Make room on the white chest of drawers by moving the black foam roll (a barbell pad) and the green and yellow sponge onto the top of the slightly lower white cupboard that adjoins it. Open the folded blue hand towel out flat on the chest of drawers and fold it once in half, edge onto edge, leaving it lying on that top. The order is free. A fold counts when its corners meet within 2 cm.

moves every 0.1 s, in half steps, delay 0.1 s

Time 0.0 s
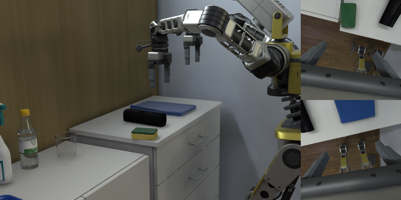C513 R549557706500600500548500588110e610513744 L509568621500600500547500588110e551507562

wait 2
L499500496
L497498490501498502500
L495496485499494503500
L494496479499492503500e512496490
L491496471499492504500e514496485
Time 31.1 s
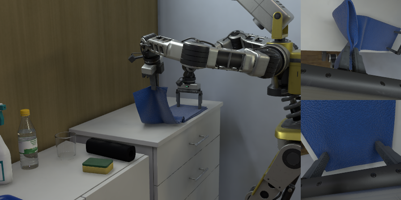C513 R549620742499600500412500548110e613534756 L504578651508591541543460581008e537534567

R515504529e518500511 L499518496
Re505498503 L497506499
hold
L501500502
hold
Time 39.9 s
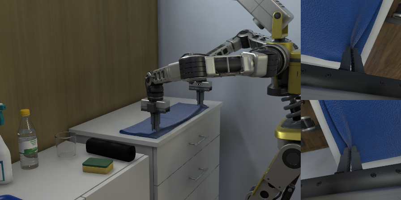C513 R563616741499600500412499547005e625533763 L503616631498600500589502454004e535545568

R465422517505500511500 L466422519505500511500
R475448514 L475448514
hold
hold
hold
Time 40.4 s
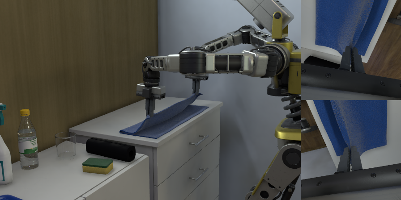C513 R557603744493600503412493547005e627528762 L498603634493600503588508454004e535541569

hold
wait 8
R475470514504500507500 L474470512503500510500
R448440527509500516500 L448440527507500517500
R432434536510500520500e487474485 L432434536508500520500
R424446540511500522500 L424446540510502524500e491478532
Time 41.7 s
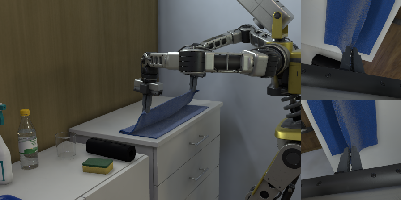C513 R551597747488599506413486546005e626526761 L492597636487599506588514454004e534539570

R419462542512500524500 L419460544511502528500
R417476544512500526500 L416474545513500527500
R414494546515500527500 L412494546513500527500
R410510547515500529500 L410510547513500529500
R412528546515500527500 L414528546513500529500
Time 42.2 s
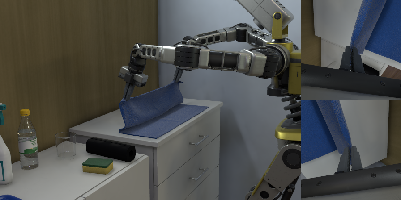C513 R532588757469594516417465544005e619525757 L473587647467593514582536456004e531537581

R419542544514500525500 L419542542513500527500e489530545
R428556537512500524500 L428556537510500524500e493532546
R437566534510500520500 L435568533509500522500
R446580529506500513500 L444580528507500515500
R453584523 L453584525
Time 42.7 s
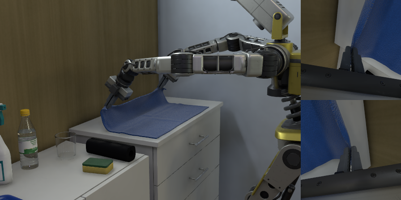C513 R509600770448581527429441538005e607538752 L449600659445580524570560461004e529546594

R467578516501500504500 L469576516501500504500
R481560512503500501515 L482562510501500502516
R493530504
R498506501500500500533 L499506503500500500520
R500492500 L499492498
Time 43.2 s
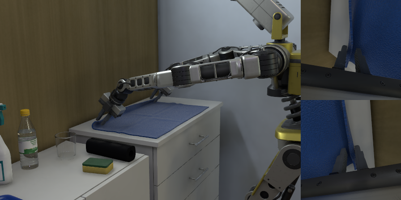C513 R501617774446579528430439537020e598553743 L441617663443578525568562462020e530558609

R500492500 L500492500
R500496500
hold
L500500500
hold
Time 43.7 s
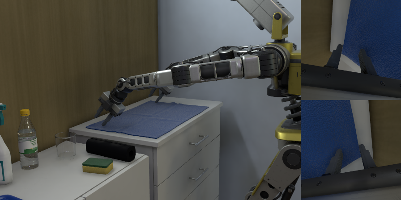C513 R501615774446579528430439537040e598553743 L441615663443578525568563462040e530557609

R500494500 L502494499
R509464495 L511464495
R522434489e530434535 L521434487e490448447
R547438477495500491500 L547438475497500490500e493444435
R568464464490500480500 L568464464491500478500e499460435
R581486458486500475500 L581486458487500473500e502474439
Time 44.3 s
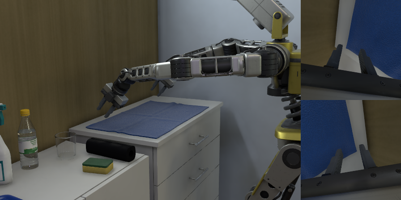C513 R506605771447581527429441538040e604541749 L447604661445579525570561461040e529548598

R588496454485500471500 L589496456487500471500
R592502453485500471500 L594502452487500471500
R592504453485500471500 L594504452486500469500
R590504453484500469500 L593502455488500468500e512482457
R590502451484498469500 L593502455488500468500
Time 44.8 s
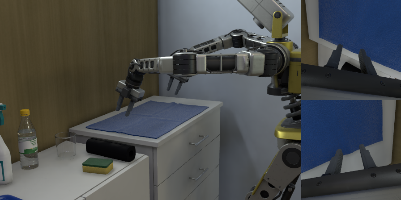C513 R527603760466593517418462544040e616532757 L468603649464592515581539456040e531543582

R592502451485498471500e529484514 L594502452486500469500
R592500451485500471500 L594502452487500471500
R594510452487500473500 L594510452487500473500
R590518453489500478500 L592518453490500476500
R584528455491500486500 L586528454493500483500
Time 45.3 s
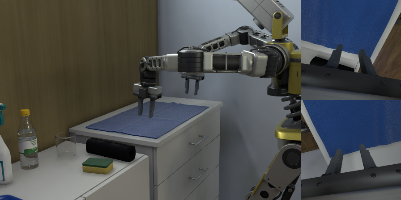C513 R554604746494600503412493547040e625528761 L496604635492600502588508453040e534541571

R575534458 L577534459498500492500
R545524476499500498500 L547524477
R514508491 L515510493
hold
R500500500
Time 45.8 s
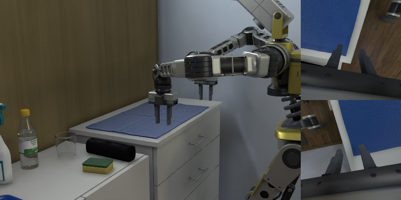C513 R570610738500600500412500547040e632530765 L511610627499600500588501453040e539543561

R500504500 L498504501
R494528502 L490526503
R488552502e477514494 L483550505500502500500
R492556500500502500500e477518494 L485556507e489512518
R496544501500502500490 L492546502500500500490
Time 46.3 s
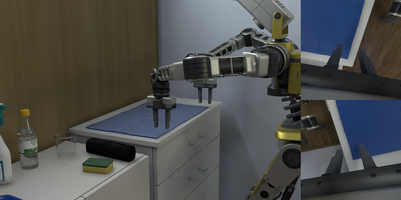C513 R568616738500600500412500547040e629532764 L509615628500600500588500453040e538545563

R497526503500500500500 L495524504
R491508505500500500480 L493508504500500500482
R489502505500500500500 L489504505
R491502505500500500490 L489502505500500500490
R489502505 L489502505
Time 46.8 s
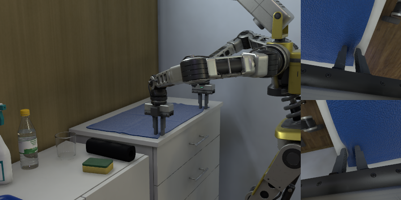C513 R566621739500600500412500547020e626535763 L507621629500600500588500453020e536547566

R489502505500500500495 L491502505500500500495
R489504505500500500495 L491504505500500500495
R491504505 L490502503
R495504504 L492502502
R497498503 L494498502
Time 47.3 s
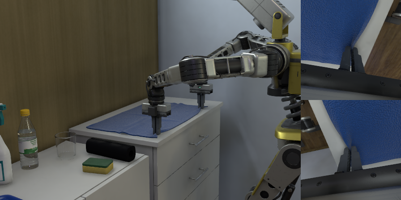C513 R564621740500600500412500548005e625535763 L505621630500600500588500453005e535547568

R491476505501500502490 L493474504501500502490
R484448509503500503500 L486446509501500504500
R473424515504500507500 L475426514502500508500
R468420518505500511500 L469426516503500510500
R477450513 L479452513502500508500
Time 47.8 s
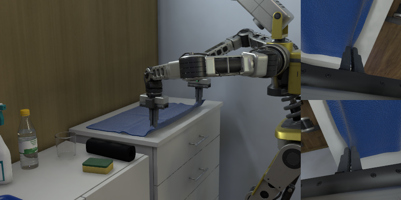C513 R560611742497600502412496548004e626531763 L501611632496600501588504453004e535544568

R493484504
L498498501
Le500494500
hold
hold
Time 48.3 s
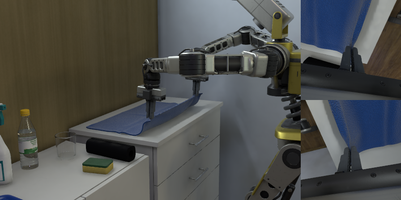C513 R557605744494600503412493547004e626528762 L498605634493600502588507453004e535542569

hold
hold
hold
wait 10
R475468514505500509500 L475468514504500507500
R448438527509500516500 L448436529507500515500
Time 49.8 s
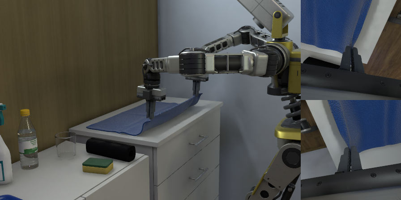C513 R557605743494600503412493547004e626528762 L498605634493600502588507453004e535541569

R433432535510500520500 L433430535508500520500
R428444539511500522500 L428444539510500524500e492478530
R421458543512500524500e478492484 L421458543512500526500
R416470545512500526500e472496484 L417470544513500527500
R412486546515500527500 L414486546513500527500
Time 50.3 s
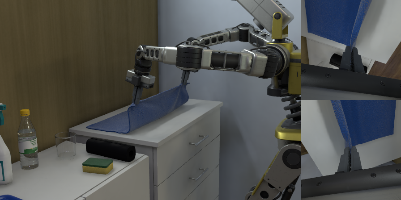C513 R540590753476596512415473546004e623525759 L481590643475596511585527454004e533536576

R412506546515500527500 L414504546513500527500
R414524546515500527500 L416524545511500528500
R419538544515500527500 L419538542511500528500
R426552540512500526500 L426552540512500524500
R433564535511500522500 L433564535511500522500
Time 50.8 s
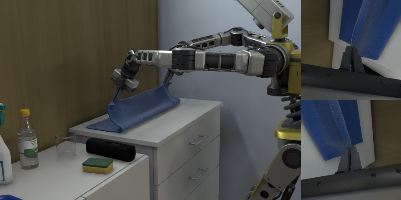C513 R518591764457587523423451542004e612531754 L460591654455587519576549458004e530541589

R442576530507500515500 L442578530507500515500
R451584526 L453584525502500508500
R466578519501500504500 L468576518501500504500
R481562512503500501516 L480562510501500502516
R491532505 L490532503
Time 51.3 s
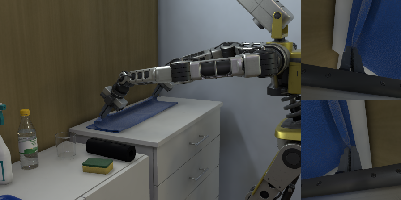C513 R502612773446579527430439538004e600549746 L443611663444579525569561461004e530555605

R496506501500500500522 L496506501501500502534
R500492500 L500492500
R500492500 L502492499
R500496500 L500496500
hold
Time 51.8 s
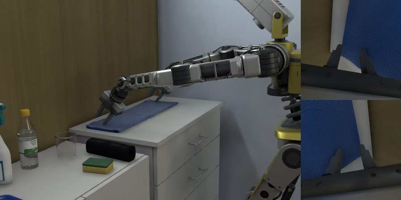C513 R501614774445579528431439538040e599552743 L442614664443579525568562461040e530557608

hold
hold
R507464496 L507464496e493470477
R516428491500500500503 L518428490499500498503
R535420483498500494500 L536420481498500494500
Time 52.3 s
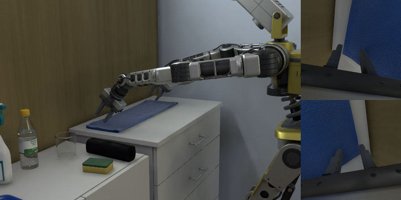C513 R501612773446579528430439538040e600550745 L443612664443579525569561461040e530554606

R552438473494500487505e540434534 L552438473494500487504
R568450464491500484500e549436535 L566450463492500481500
R581456458490500480504e552442532 L579456457492500480504
R584460455489500478500e552450526 L584460455492500480500
R583464456489500478504 L583464458491500478504
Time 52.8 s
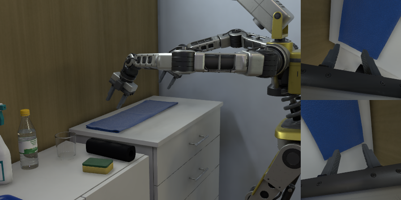C513 R516594766454586524425449541052e612532755 L458594655453586521575551458051e530542589

R583468456489500478500 L581466458491500478500
R581464456489500478504 L583464456489500478504e516472455
R581464456489500478500 L583464456489500478500
R575466458490500480500 L576466460492500480500
R546480473492500488500 L547480475496500487500
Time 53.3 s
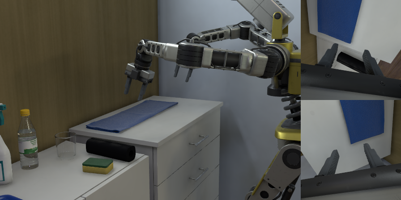C513 R541583752473595514416470545060e624522759 L482583642472595512584531455059e534535575

R516494491 L516494491
hold
hold
hold
hold
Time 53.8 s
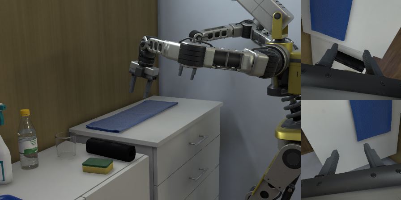C513 R545581750476596512415474546060e627521760 L486582640475596511585527454059e535534571

hold
hold
hold
hold
hold
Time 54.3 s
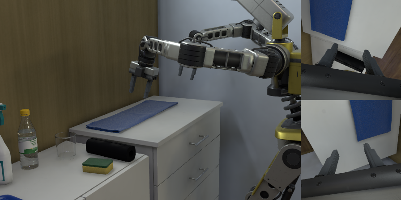C513 R545582750477596512415474546060e627521760 L486582640475596511585527454059e535534571

hold
hold
hold
hold
hold
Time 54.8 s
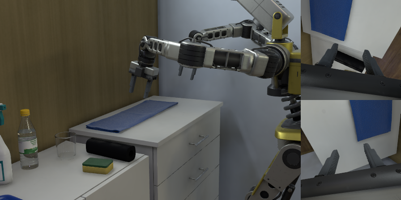C513 R545582750477596512415474546060e627521760 L486582640475596511585527454059e535534571

done
